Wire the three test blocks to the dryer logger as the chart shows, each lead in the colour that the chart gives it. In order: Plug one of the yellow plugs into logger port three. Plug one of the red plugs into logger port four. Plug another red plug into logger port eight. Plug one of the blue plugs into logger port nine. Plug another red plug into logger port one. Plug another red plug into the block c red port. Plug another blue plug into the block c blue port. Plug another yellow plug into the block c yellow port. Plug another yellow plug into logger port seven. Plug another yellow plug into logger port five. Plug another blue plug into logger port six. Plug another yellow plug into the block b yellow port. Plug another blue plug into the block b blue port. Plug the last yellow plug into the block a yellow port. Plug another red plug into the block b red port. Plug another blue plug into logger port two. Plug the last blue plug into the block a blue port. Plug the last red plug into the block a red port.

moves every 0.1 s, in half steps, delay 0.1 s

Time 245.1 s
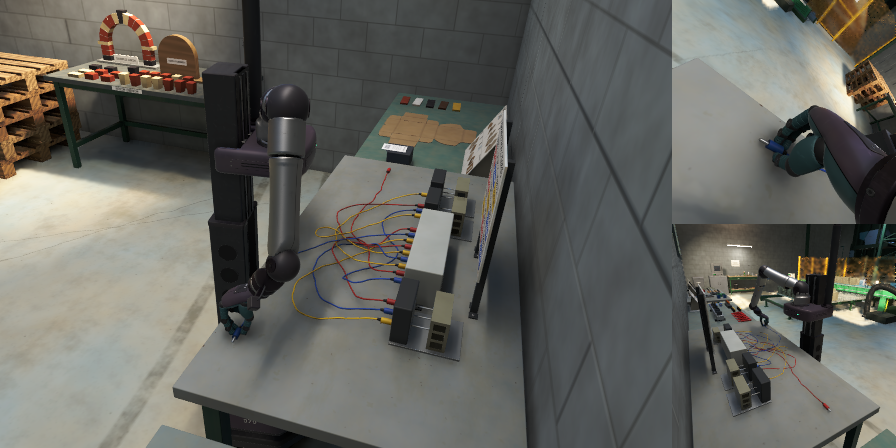C530 R452710476500600500403500525011t515531624i524557626m506556626r490540566l478539560e479583518

R501498503t502519494i498493497m499494497l501500497
R501492503i498491497m499493497r500500497l501500497
R501482504t502516495r500500497
R499470502r500500497l500500498
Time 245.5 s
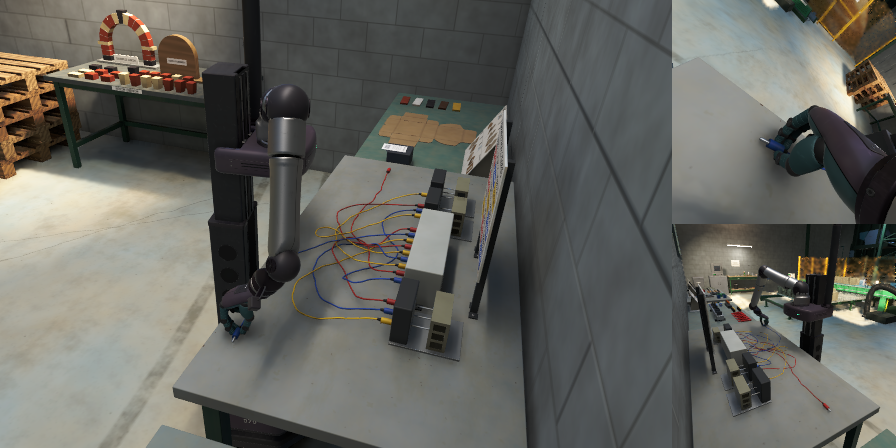C530 R453710476500600500403500525009t515534624i524558626m506556625r490540563l479539557e479582518

R502458507m500492496r500500497l500500498
R504444512500498500500
R518436534500492500500r500500497l500501498
R537434564500488500500e531420545
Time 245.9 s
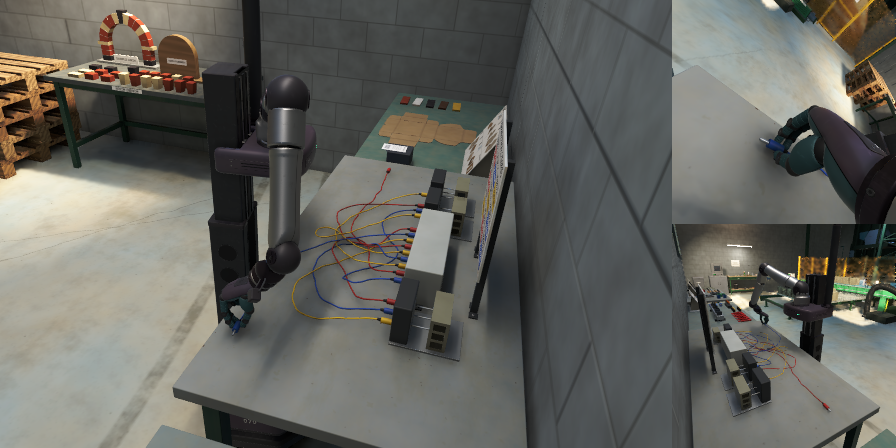C530 R453702477500600500403500524008t515534624i524558626m506556625r491540559l479539554e479574521

R560446597500482500500e551418554
R574466623500478500500r499501499l500501498e566428559
R581484638500474500500e577442560
R585494646502472501500e582456562
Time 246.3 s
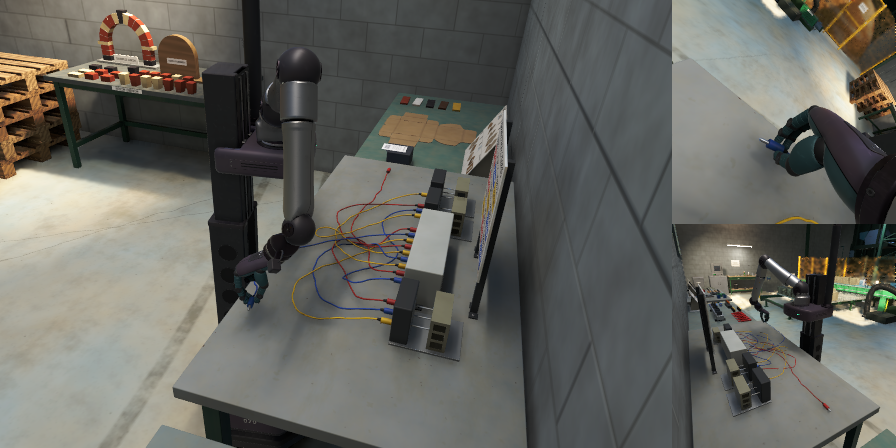C530 R463694494500600500401500514008t515534624i524558626m506556625r490540557l479541552e490561531

R586498648503470499500r500501499l500501499e590466565
R586502648503468499500e594474571
R584502650500466500500e597482576
R584502648500464500500m499493497r500502499e598488585
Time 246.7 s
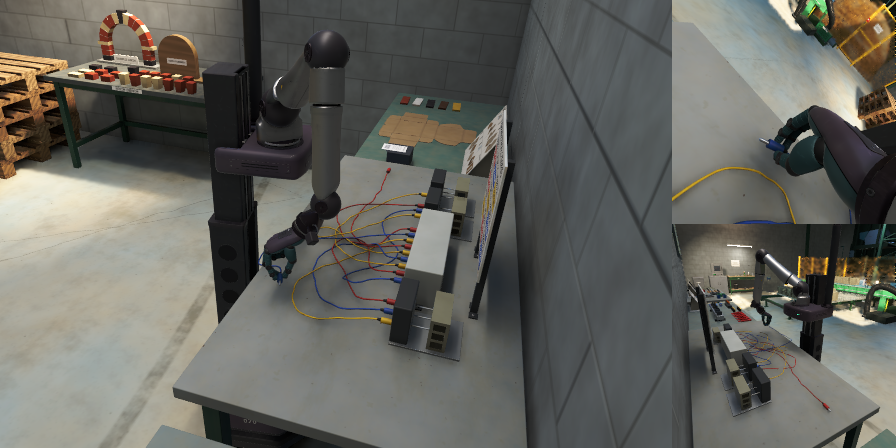C530 R478694518500600500400500495008t515534624i524558626m506556625r490541556l478542551e506556543

R584502648500462500500
R584502648501462498500
R584502648501460498500
R584502648502460501500
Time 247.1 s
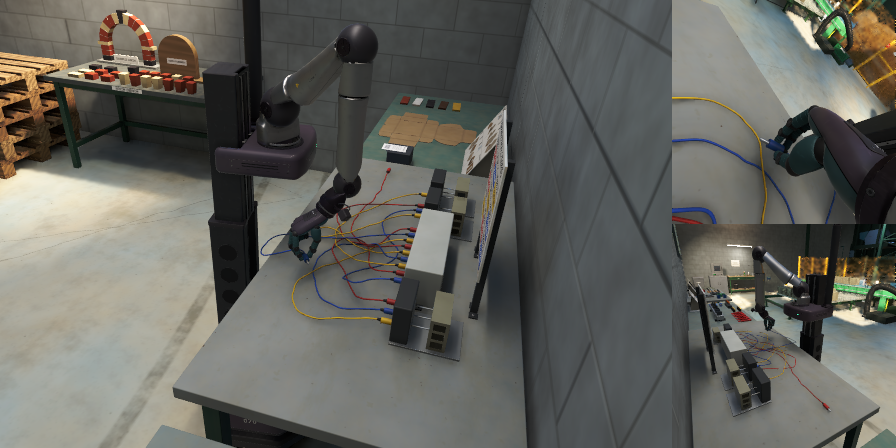C530 R492694540500600500403500476008t515534624i524558626m505556625r490543556l478542551e519555555

R584502648502458501500
R584504648502458501500
R583504647500458500500e551510615
R583504645501458498500e544512612
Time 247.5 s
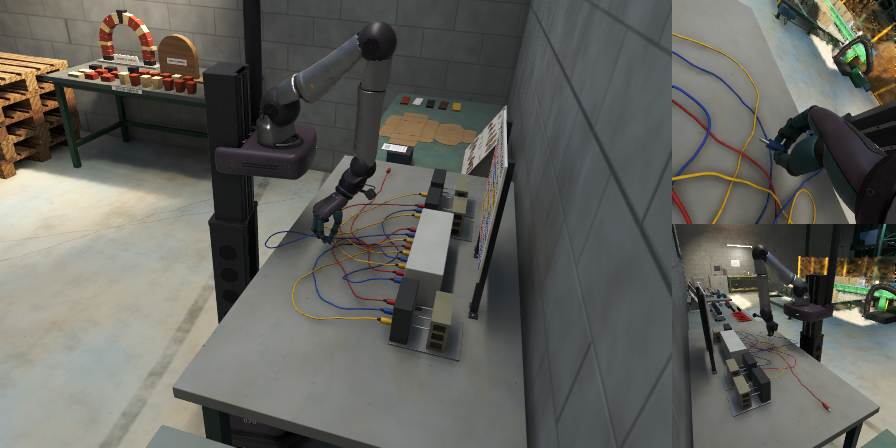C530 R507695566500600500412500453008t515534624i524558626m505556625r490543556l478542551e531556573

R585502646501458498500e535514607
R585502646503458499500e527518598
R585502646502460501500
R585504646502460501500
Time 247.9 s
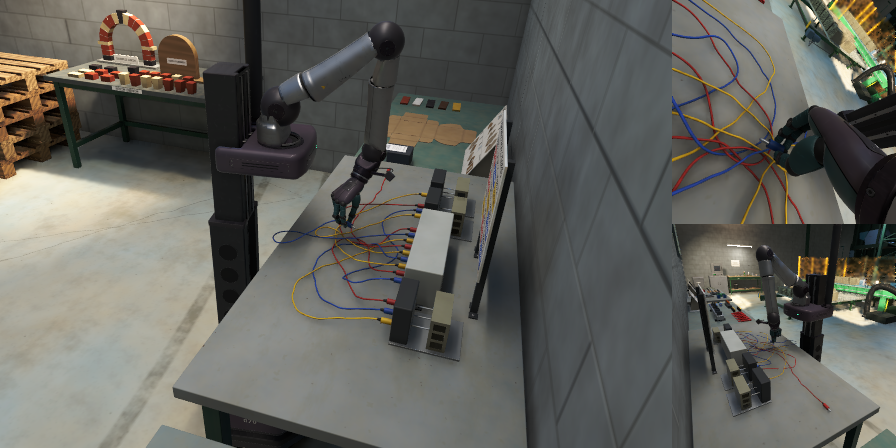C530 R523695594500600500428500430008t515534624i524558626m505556625r490543556l478542551e539559596

R585502646500462500500
R585502646501462498500
R585502646501464498500
R583502645501464498500
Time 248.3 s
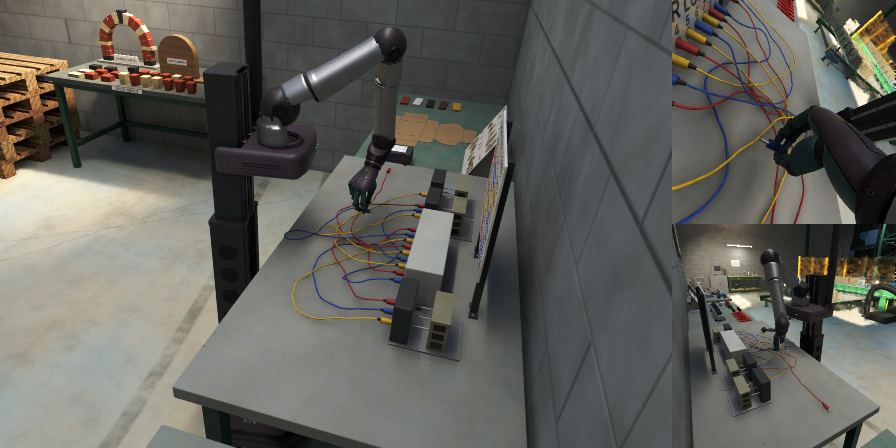C530 R537696616500600500444500417008t515534624i524558626m505556625r490543556l478542551e541564607

R584502643500468500500e508550587
R584502643503470499500
R586502644503472499500
R584502643501472498500
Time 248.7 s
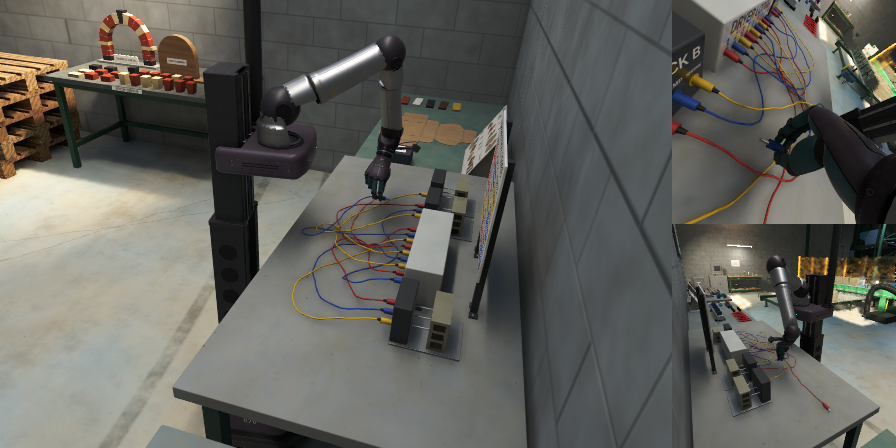C530 R553696644500600500463500407008t515534624i524558626m505556625r490543556l478542551e543575625

R579502633501476498500i498490496
R567502618501482498500
R552502590501488498500
R535500559
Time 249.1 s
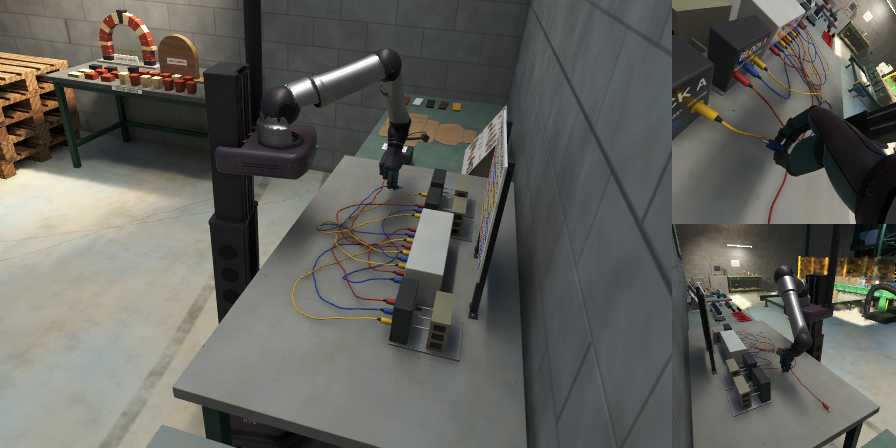C530 R567697667499600500476500403008t515534624i524558625m505556625r490543556l478542551e542587638

R519500532
R508498513
hold
hold
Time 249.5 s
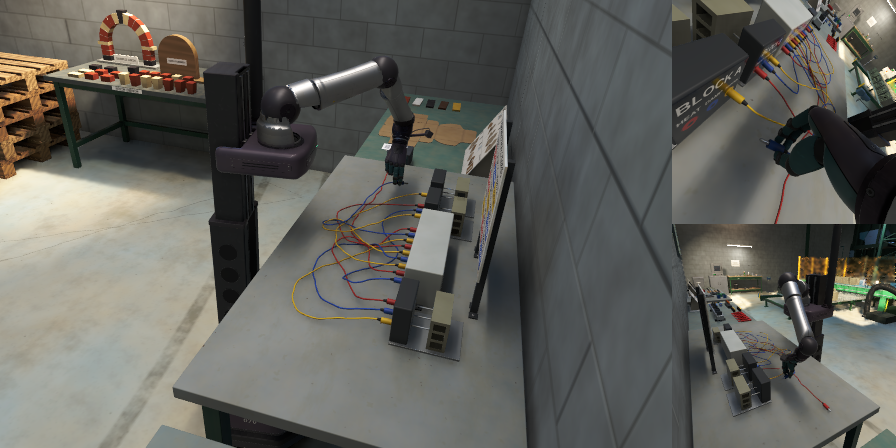C530 R570697673500600500478500403008t515534624i524558625m505556625r490543556l478542551e542590640

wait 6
R497498497
hold
hold
R497498497
hold
hold
hold
R518504489500506500500
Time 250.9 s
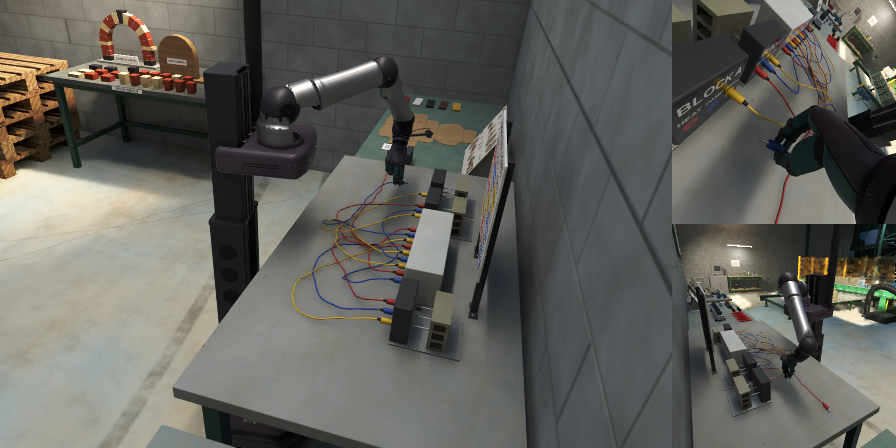C530 R570697673500600500478500403008t515534624i524558625m505556625r490543556l478542551e542589640

R540510482500514500500
R562516475500520500500
R571516472500522500500
R570512474500516500500
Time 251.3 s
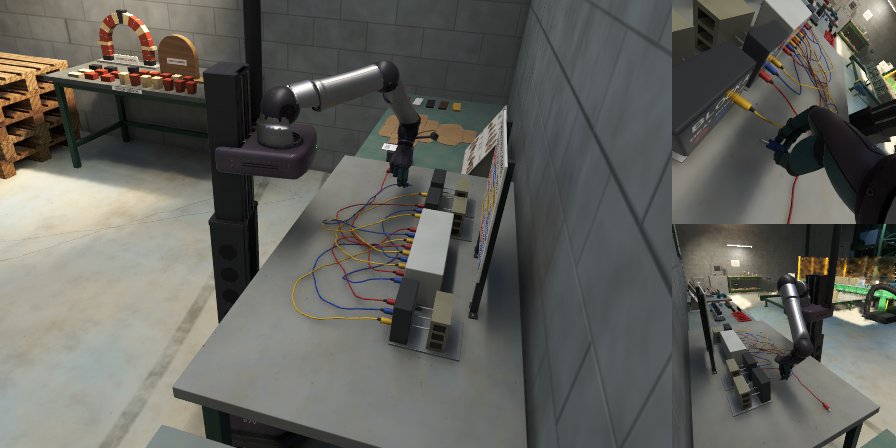C530 R578699670500600500470500405008t515534624i524558625m505556625r490543556l478542551e544596639

R561506477500510500500
R546502482
R534500486
R527498490501502498500
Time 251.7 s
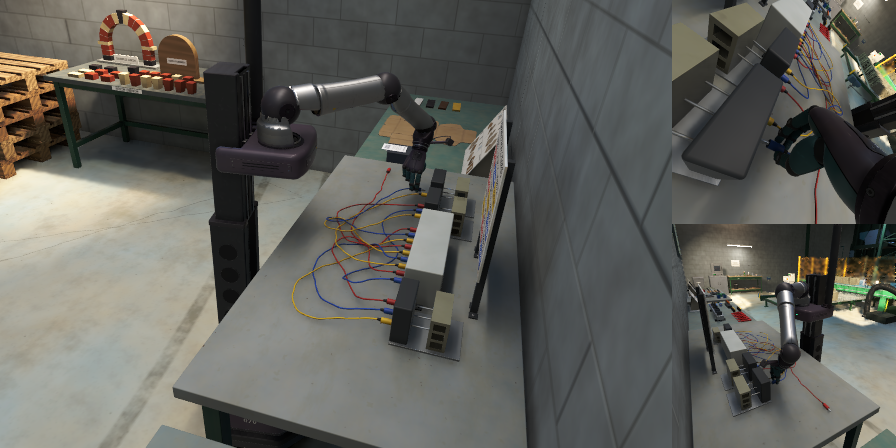C530 R587700667499600500464500407008t515534624i524558625m505556625r490543556l478542551e545602638

R522498493
R513498494
hold
hold
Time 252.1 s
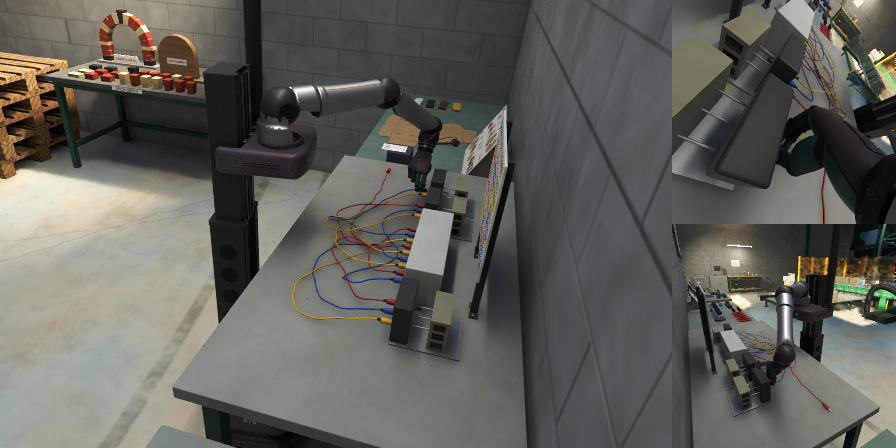C530 R592701666500600500463500407008t514534624i524557625m505556625r490543556l478542551e545605638

hold
R503498497t504517494i498489496m500492496
R510498495t504518494
R515496494
R518496496
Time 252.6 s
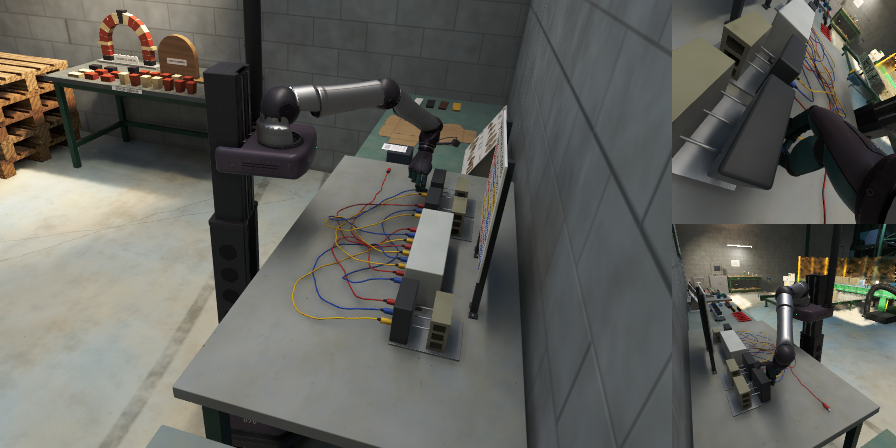C530 R592701665500600500464500407008t514534624i523557625m506556625r490543556l478542551e545606639

R518496496
R520496496
R523494495
R527494495
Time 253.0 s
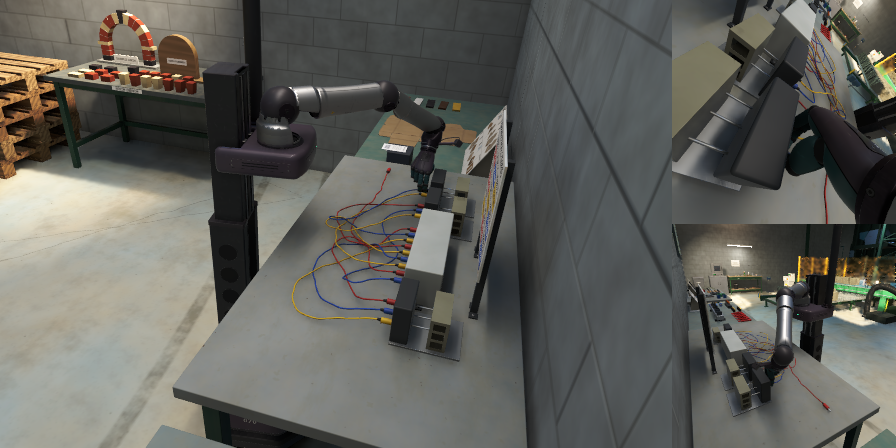C530 R594700665499600500463500407008t514535624i523558626m505556625r490543556l478542551e544609640

Ri498487494m500491495
R518494496t503518494i498489496
hold
hold
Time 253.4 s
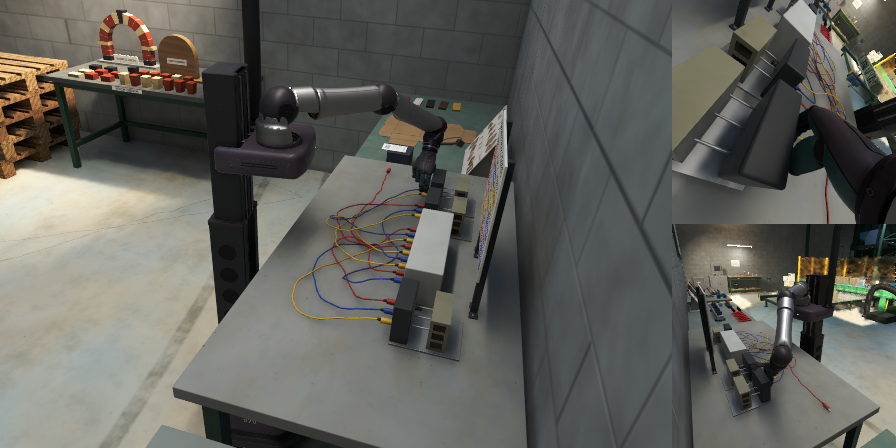C530 R595700665499600500463500407008t513536623i523560626m505558626r490543556l478542551e544611640

hold
R501498496t503512496i499491497m500492497
R489500496t501504499i500497499m500497499
R488500498t500499500i500501500m500501500e502480501
R488498498t500497500i500504500m500504500
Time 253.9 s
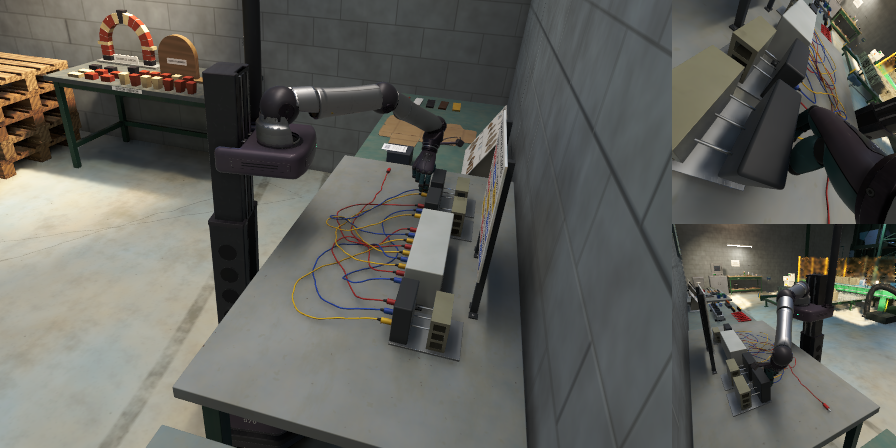C530 R595700665500600500463500407009t513535624i523560626m505558626r490543556l478542551e544609639

R483490500t500496500i500506500m500506500
R473478504t501493500i500507500m500508500r500498504l500498504
R459458509t501493500i500504500m501505500r500499504l500499503
R444442515t501496500r500498507l501498506
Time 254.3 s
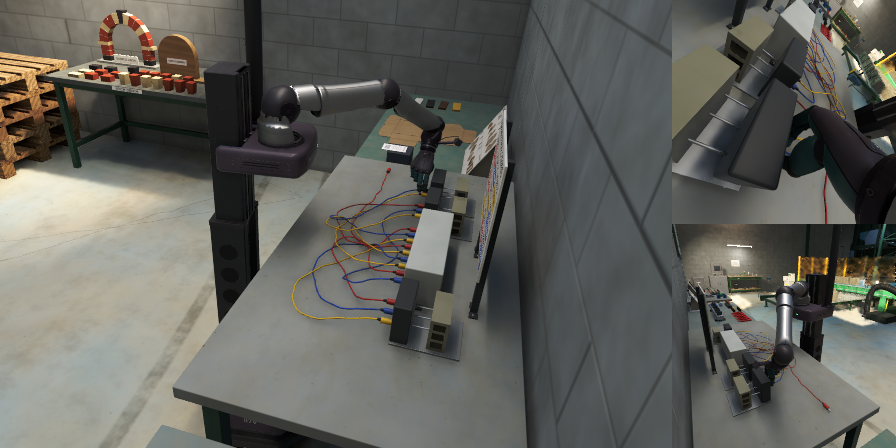C530 R592699666500600500463500407022t513529624i523566626m505565626r490542558l478541552e545602638

R430436518t501499500l500499503
R424442518r500500504l500500502
R433456517i500499499r500500502l500500502e485442501
R447472511r500500502
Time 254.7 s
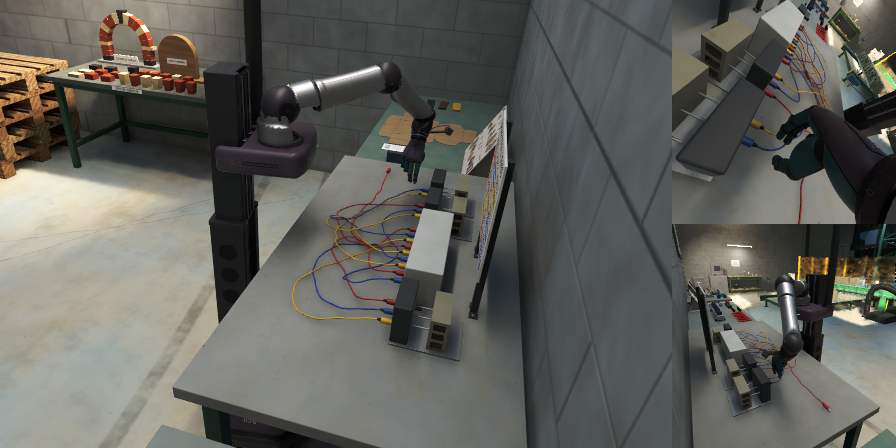C530 R581689669501600500464500407025t514527624i523567626m506566626r490541564l478540556e543588637

R468484508
Rr500500502l500500502
hold
hold
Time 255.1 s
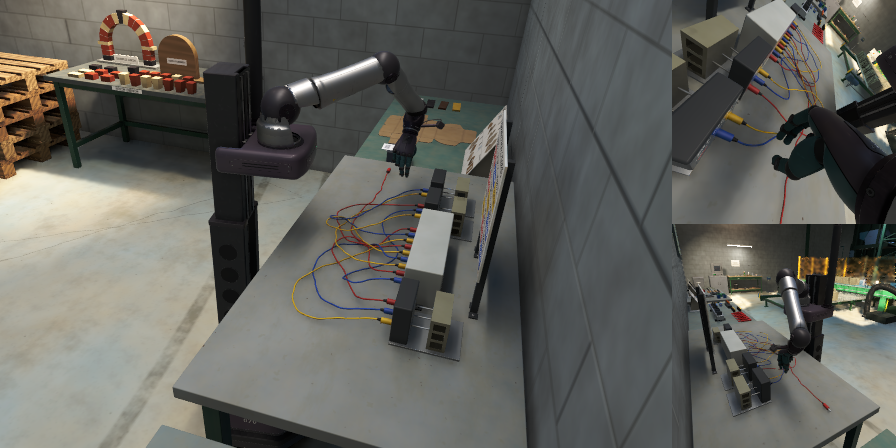C530 R576686671500600500464500407025t515527624i523566625m506566626r490541566l478539559e542585637

Rl501500501
hold
B501504500
B503515500
B505529500
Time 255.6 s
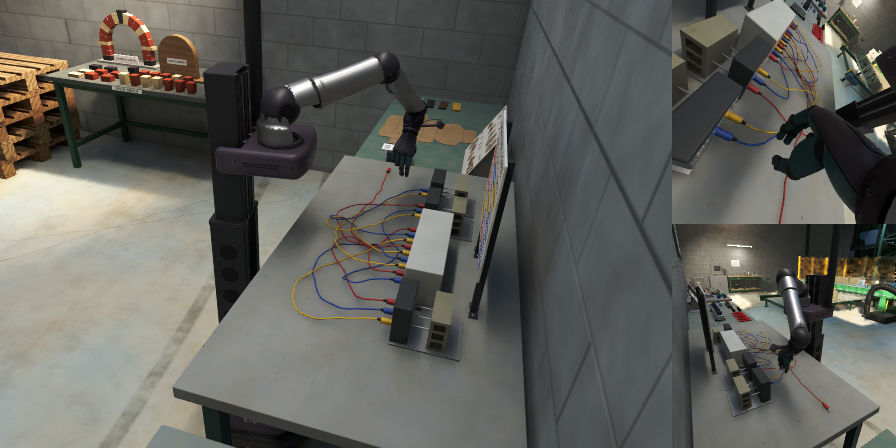C530 R576686671500600500463500407025t515527624i523566625m506566626r490541566l479539560e542586638

B507541500
B508547500
B508546500
B506539500
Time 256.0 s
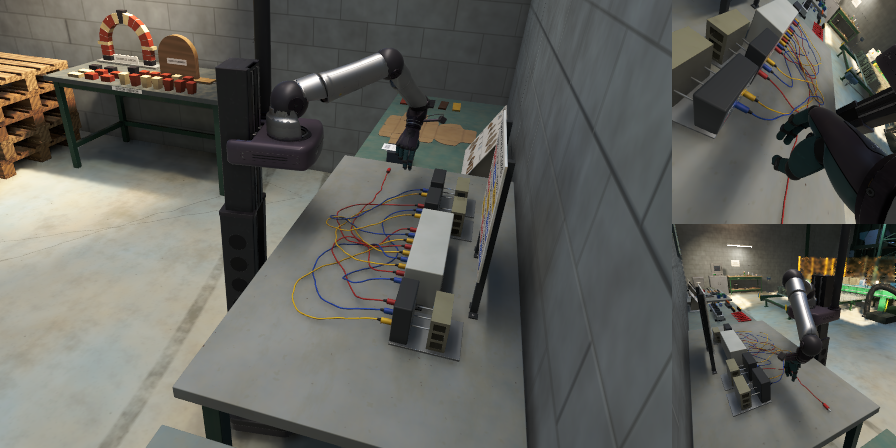C530 R582686690500600500464500407025t515527624i523566625m506566626r490541566l479539560e547586653

B504526500
B502511500
hold
hold
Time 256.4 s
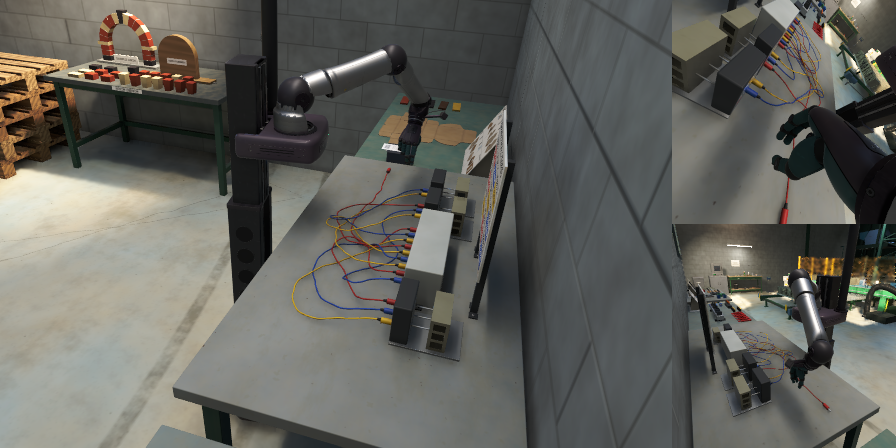C530 R585686699500600500463500407025t515527624i523566625m506566626r490541566l479539560e551585665

hold
hold
hold
hold
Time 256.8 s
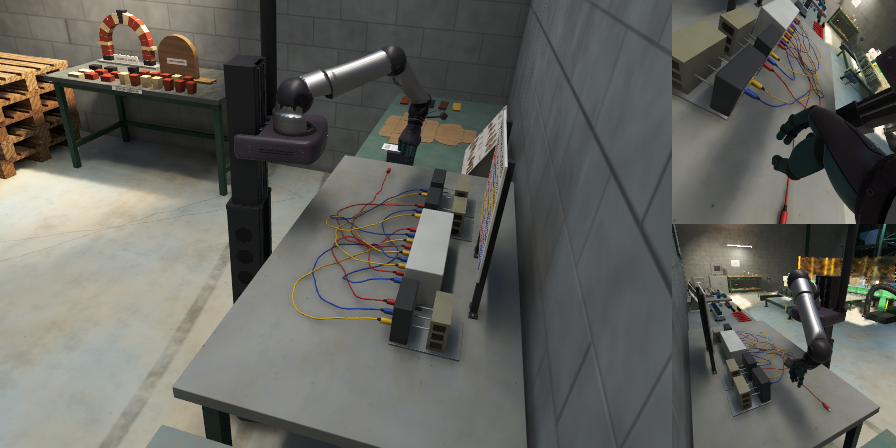C530 R584686698500600500464500407025t515527624i523566625m506566626r490541566l479539560e550586665

hold
R487500513
R478502528500498500500
R465506547500484500500
R460506554500466500500
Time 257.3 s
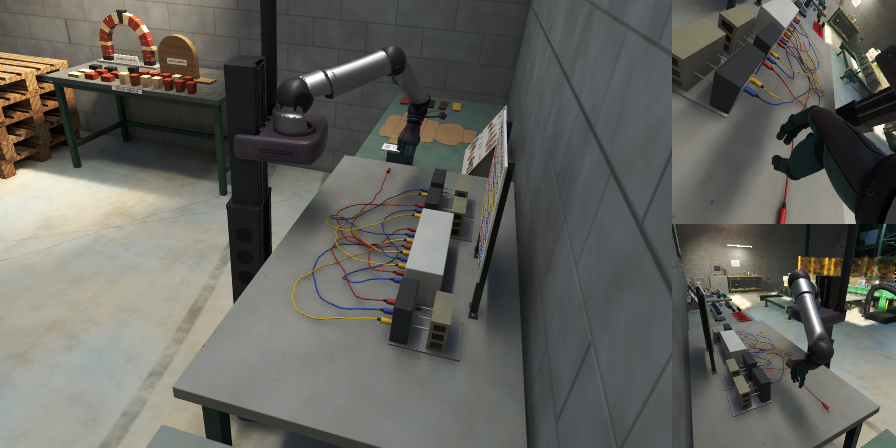C530 R582687701500600500464500407025t515527624i523566625m506566626r490541566l479539560e549586667

R458506553500442500500
R463504546500426500500
R467506541500416500500
R472506537500414500500
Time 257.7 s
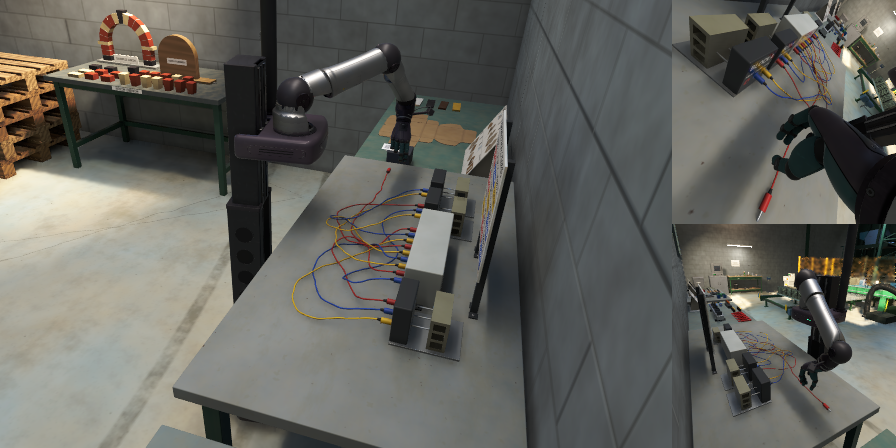C530 R576688710500600500497500400025t515527624i523566625m506566626r490541566l479539560e545584674

R473508535501412498500
R474510531501412498500e473464516
R474510531500412500500e475464512
R474512531500412500500
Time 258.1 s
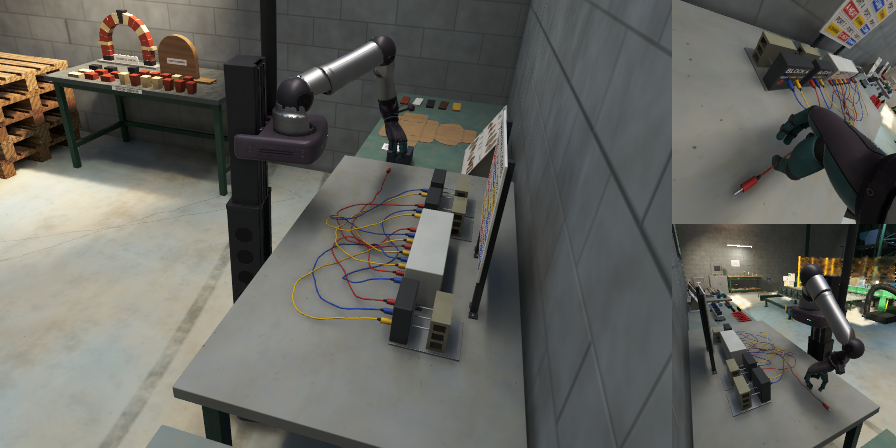C530 R572690716500600500548500412025t515527624i523566625m506566626r490541566l479539560e541578676

R474516531500412500500
R474524531500414500500
R476532528500420500500
R480540523502432501500
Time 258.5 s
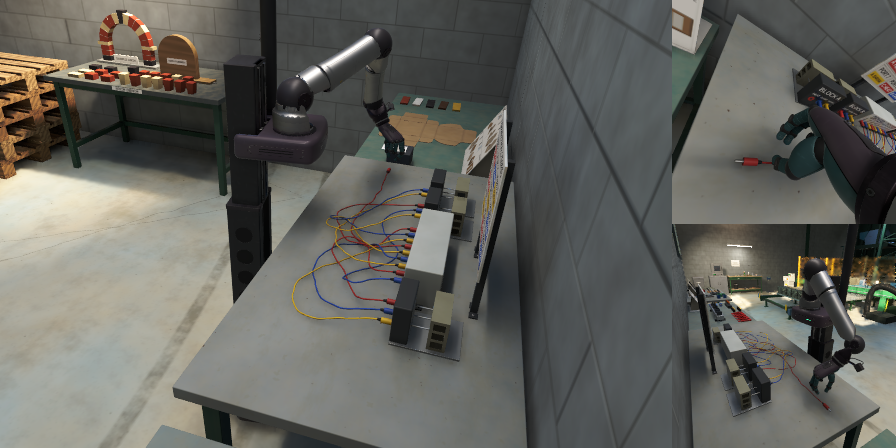C530 R568693722500600499585500447025t515527624i523566625m506566626r490541566l479539560e538575677

R485546514502454501500
R492548506
R496534501
hold
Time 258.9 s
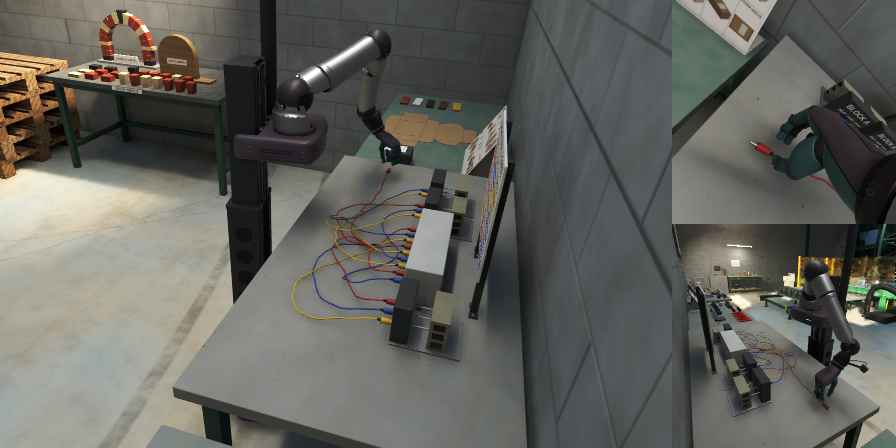C530 R566701725499600500596501471025t515527624i523566625m506566626r490541566l479539560e539578679

hold
hold
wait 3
R501514498501502498500
R501528498
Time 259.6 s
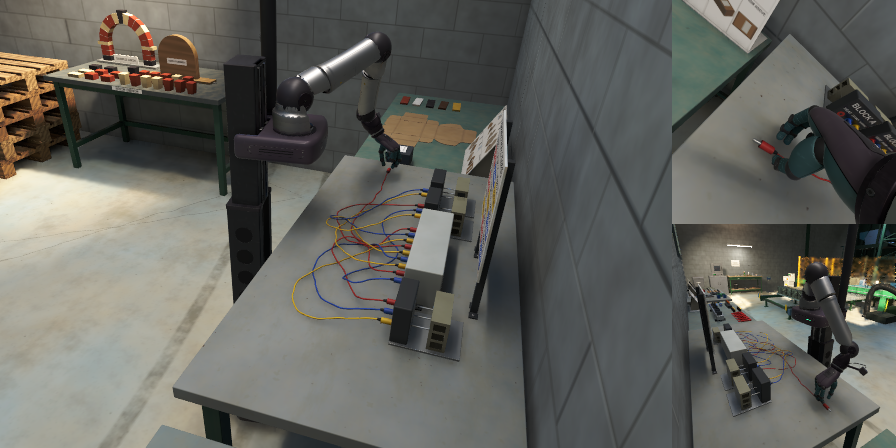C530 R566703725500600500596500471025t515527624i523566625m506566626r490541566l479539560e539579679

R501536498
R499532497
R498524499
R498516499
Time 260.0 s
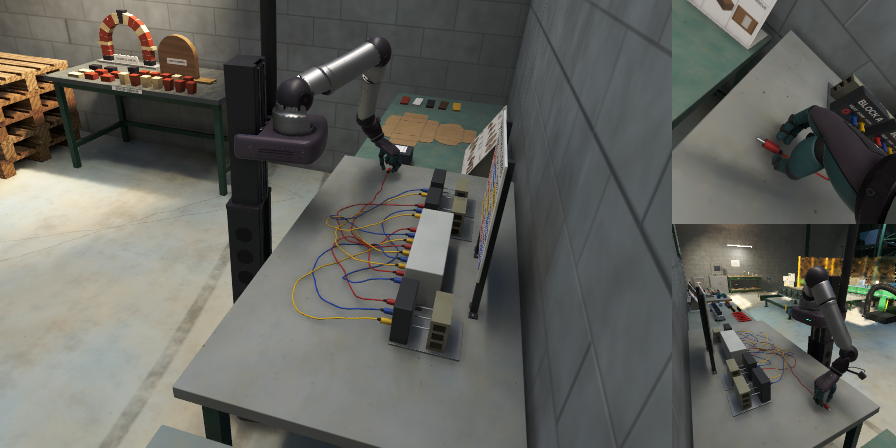C530 R567708725500600500595500470025t515527624i523566625m506566626r490541566l479539560e539584681

hold
hold
hold
Rt500504500i500496500m500495500
hold
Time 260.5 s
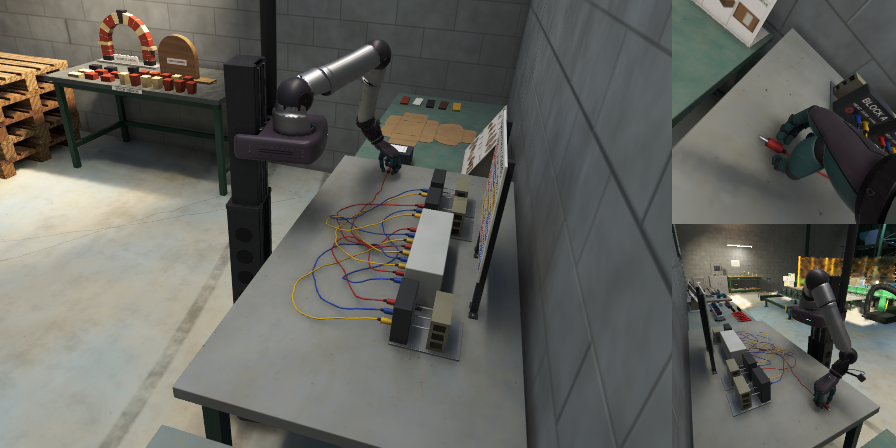C530 R567710725500600500595500470025t515527624i523566625m506566625r490541566l479539560e539584681

Rm500495500
Rt501504500i500496500m500495500
Rt501504500m500495500
Rt501504500i500496500m500495500
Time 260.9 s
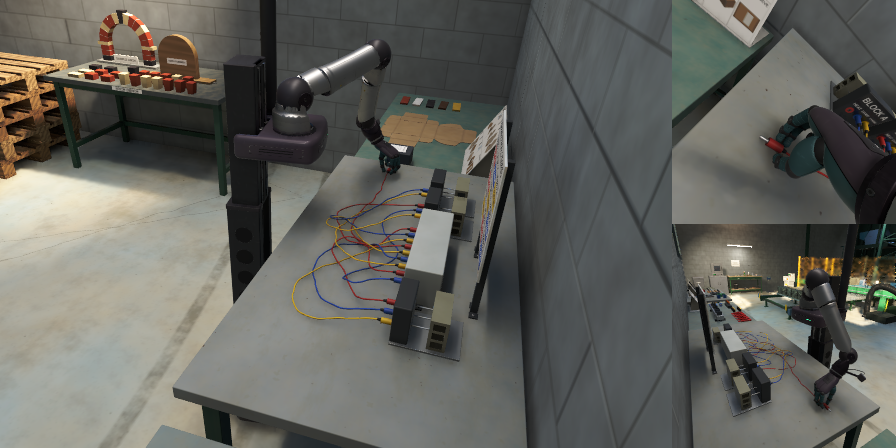C530 R567710725500600500595500470016t515530624i523561625m506559625r490541566l479539560e539584681

Rt500505500i500496500m500495500
R499502497t500506500i500496500m500495500
Rt500501500i500501500m500495500
Rt501508498i500498499m500497498r500500499l500500499
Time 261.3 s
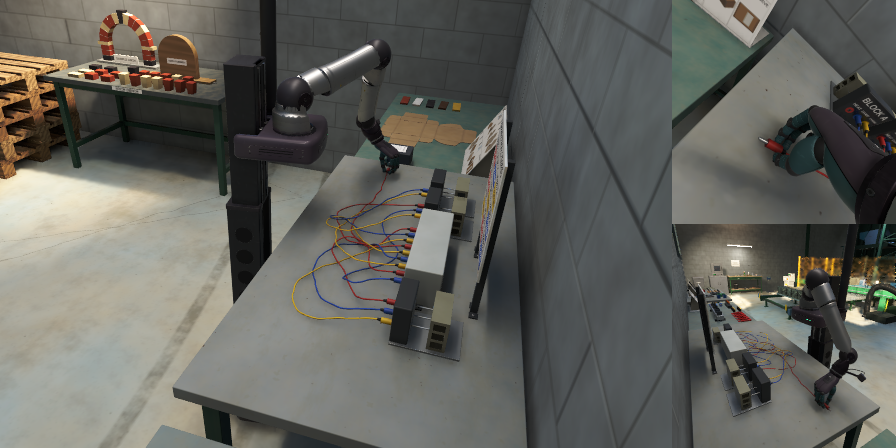C530 R567710725500600500595500470011t514531625i524558626m506555626r490541566l479539560e540584681

Rt502515495i499495498m500495497r500500497l500500497
Rt502521492i499492497m499494495
R497498497t502519493r500500497
R497490497t502519494i499491497m499492496r500500497l501500498
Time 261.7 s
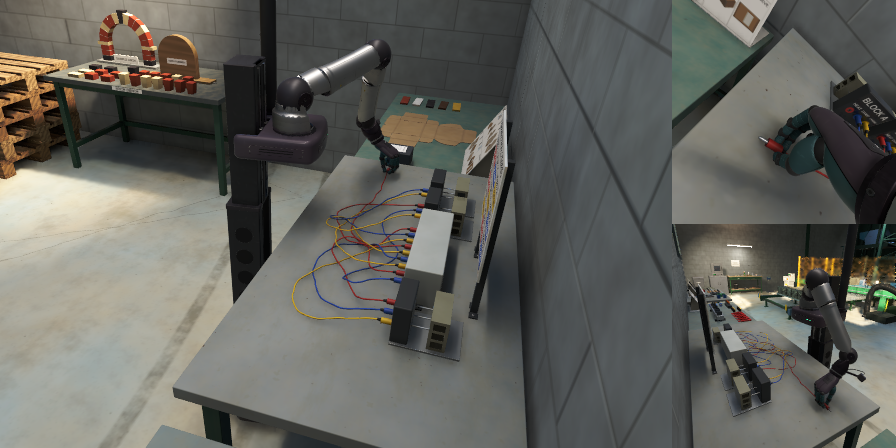C530 R567710725500600500595500470008t515533624i524558625m506555625r490541564l479540557e540584681

R497478497i498491497m500491496l501501498
R499464497r500500497l501501498
R499456496500506500500r500500497l500500498
R499450491500514500500
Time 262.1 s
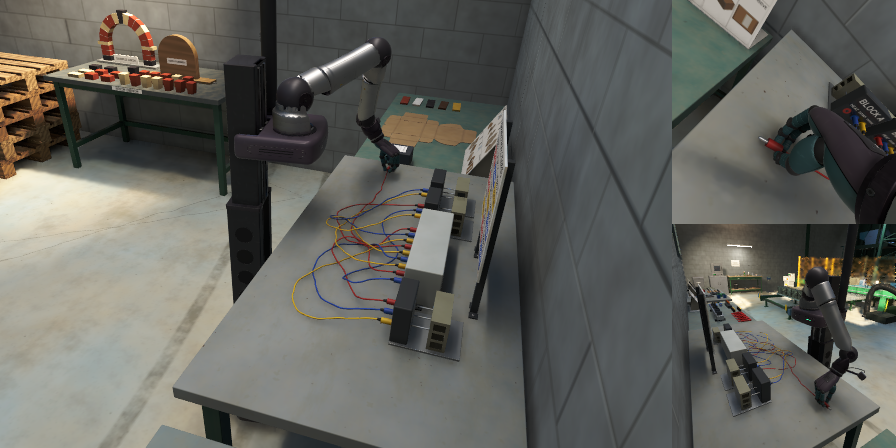C530 R567706725500600500595500470008t515534624i524558625m507555625r490541561l479540555e539581680

R500448481498528499500r499500497l500500498
R503450467498540499500
R504458453500554500500
R506468439500566500500r500501499l500501498
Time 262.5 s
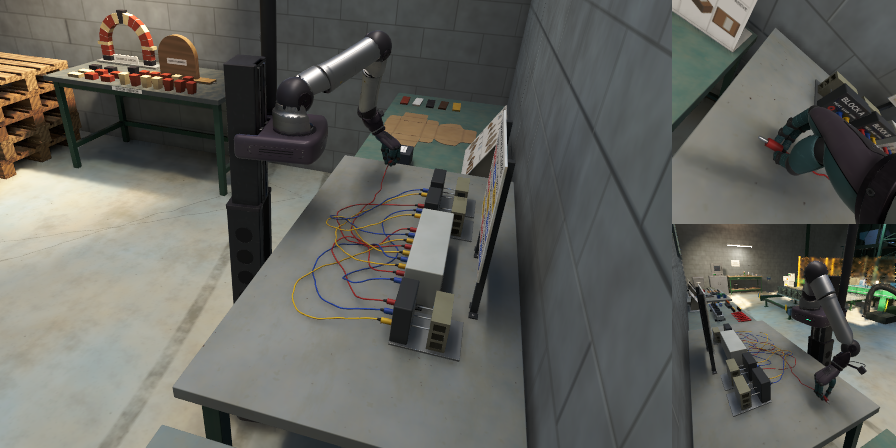C530 R567698721500600500589500454008t515534624i524558625m507555625r490540558l479540553e539576677

R508478429500576500500
R507486424500582500500
R508494422500586500500r500501499l500501499e520512477
R507500420499588502500e524516474
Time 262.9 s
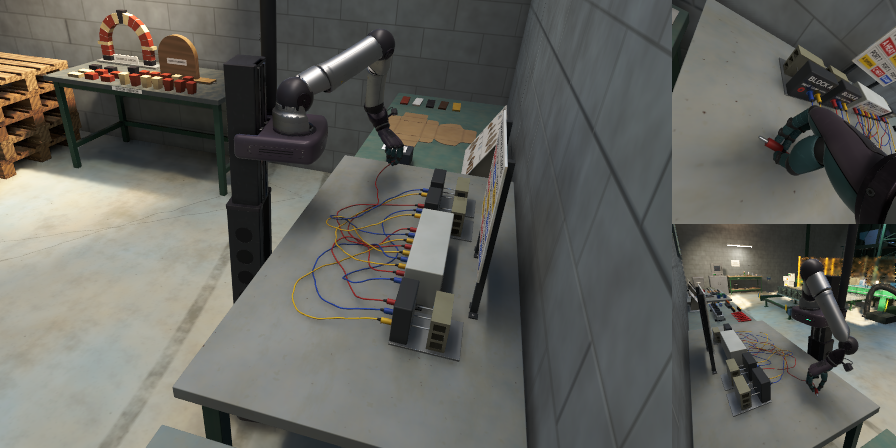C530 R569694710501600500560500420008t515534624i523558625m507555625r490541557l478541551e542576672

R509504419497588501500
R508506416497588501500
R509506414500584500500
R509506414500574500500
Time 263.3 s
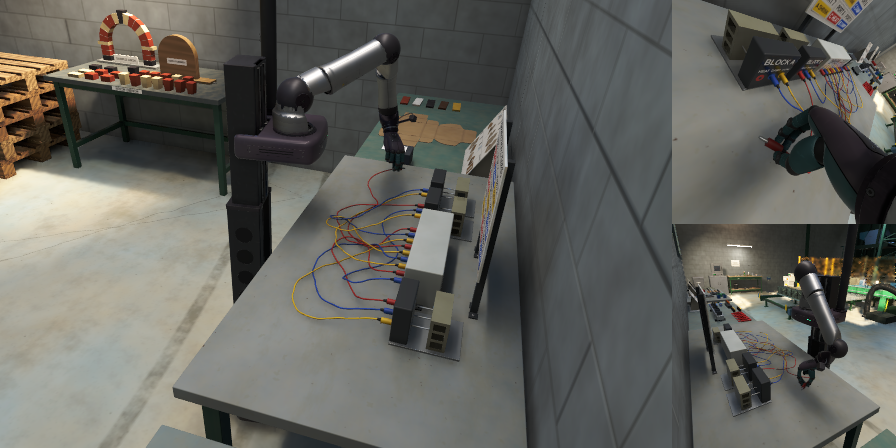C530 R570695698500600500518499402008t515534624i523558625m507555625r490542556l478542551e546578668

R508506422500556500500
R508504435500536500500
R503502454500518500500
R500500475
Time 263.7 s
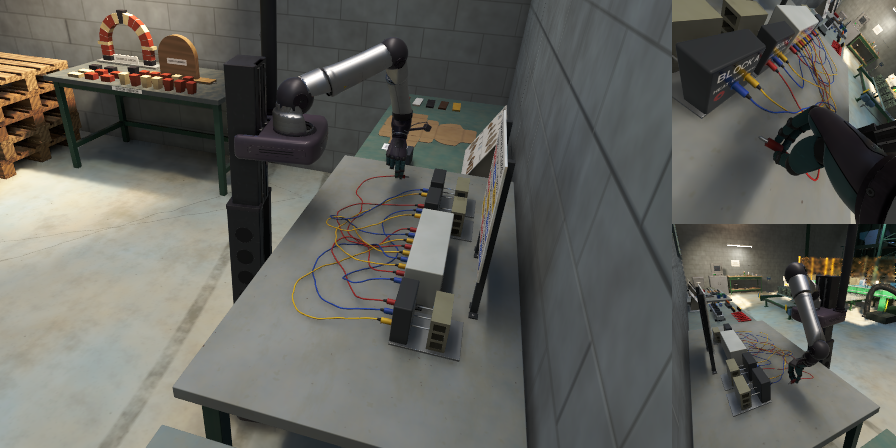C530 R572696683500600500480500402008t515534624i523558625m507555625r490542556l478542551e551579658

hold
hold
hold
hold
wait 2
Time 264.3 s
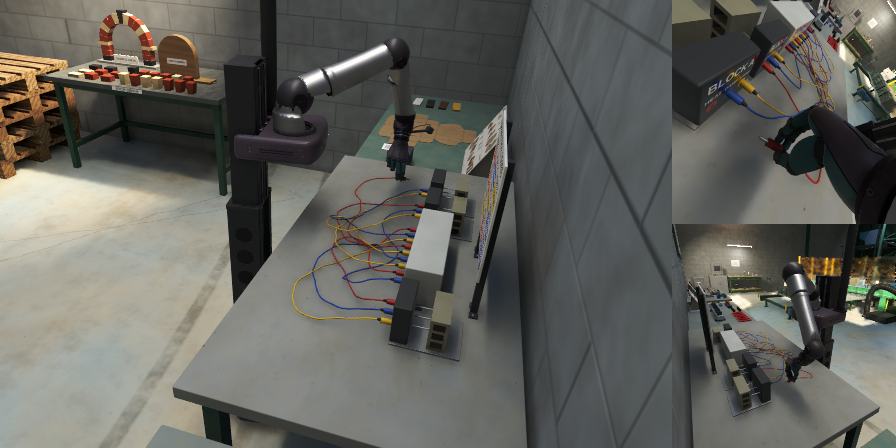C530 R573697681500600500479500402008t515534624i523558625m507555625r490542556l478542551e551578657

R518506491500504500500
R537512485500508500500
R560516479500510500500
R572516474500510500500
R570512475500508500500
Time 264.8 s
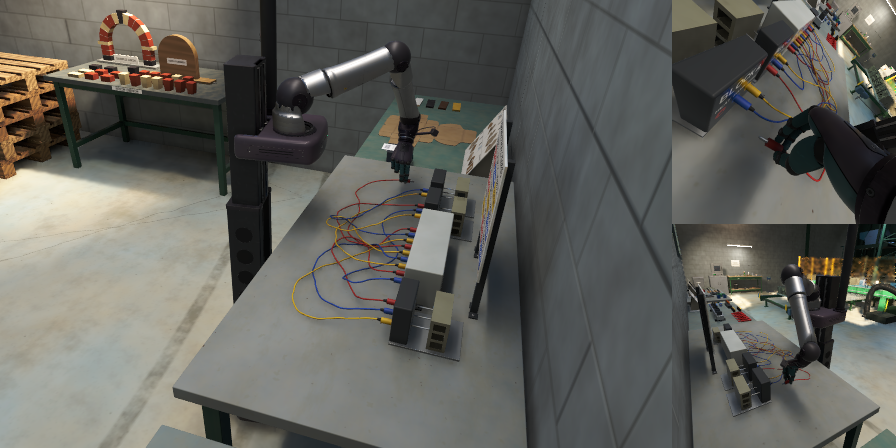C530 R580699679500600499475499403008t515534624i523558625m507555625r490542556l478542551e554584655

R563508477
R548504483
R536502487
R527498490501500498500
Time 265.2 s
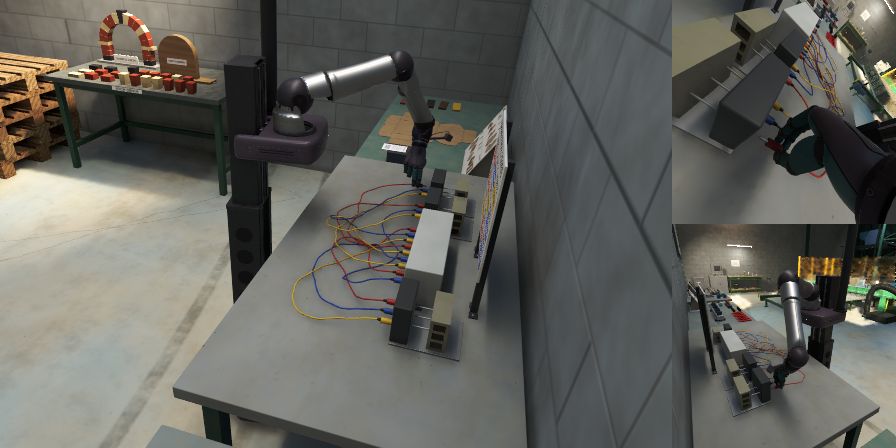C530 R590700676499600499472499404008t515534624i523558625m507555625r490542556l478542551e556588654

R520498492
hold
hold
hold
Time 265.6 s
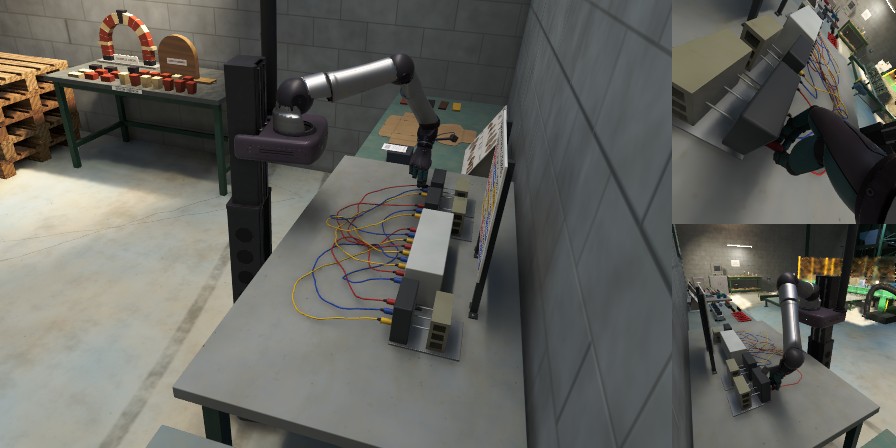C530 R594700675500600500472500404008t515534624i523558625m507555625r490542556l478542551e556590653

hold
R506498496t502520493i498490497m499490496r500501500
R510498495t502521492m499490495
R515498494
R519496494i499489496m498489495e502510507
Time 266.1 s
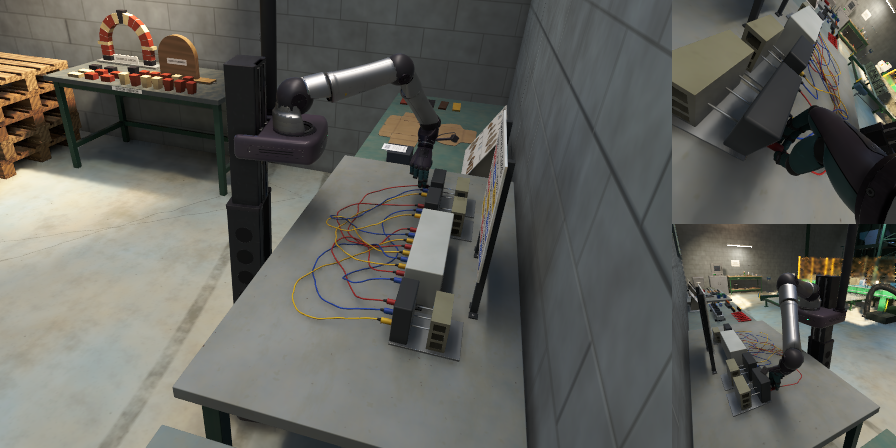C530 R595700675500600500472500404008t514534624i523558626m507555626r490543556l478542551e556590653

R521496495e500508506
R521494495
R525494496
R525494494
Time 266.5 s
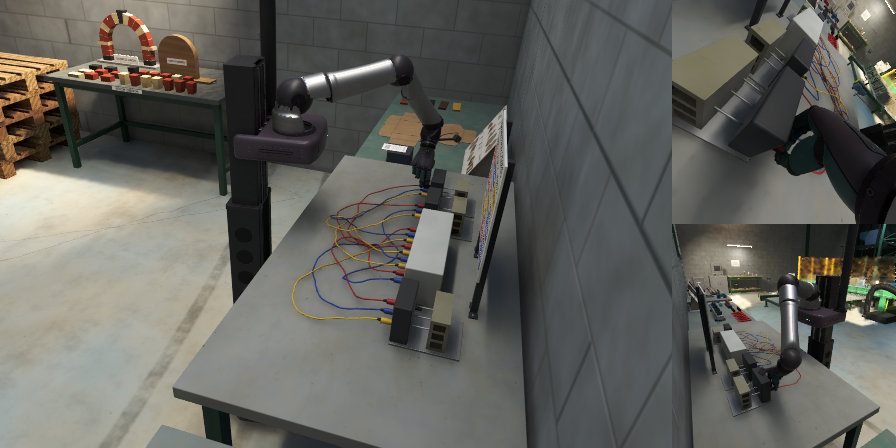C530 R597700674499600500472499404008t512534624i524558626m505555626r490543556l478542551e556591654

R523494495
hold
R516494497
hold
hold
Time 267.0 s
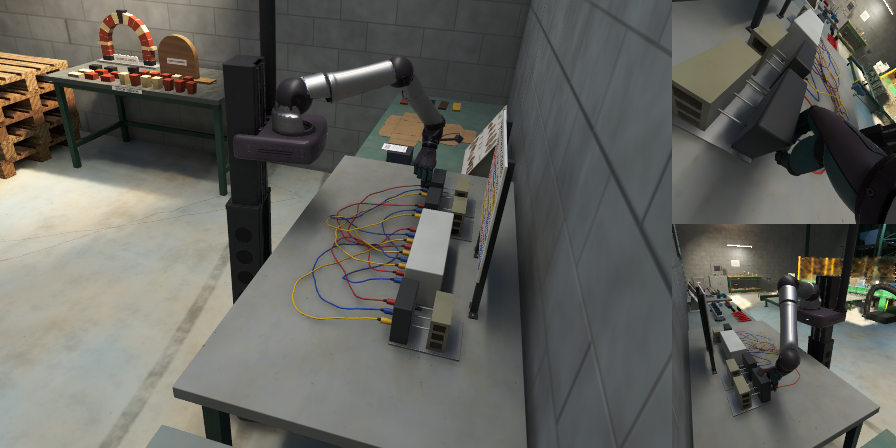C530 R598700674499600499472499404008t512534624i524558626m505555626r490543556l478542551e556592654

R503498499t503511497i499494498m501494497
R492500499t501500500i500499500m500499500
R489500501t500498500i500502500m500502500
Rt499496500i500504500m499504500
R484488503t500492499i500509499m499512499r500499502l500499501
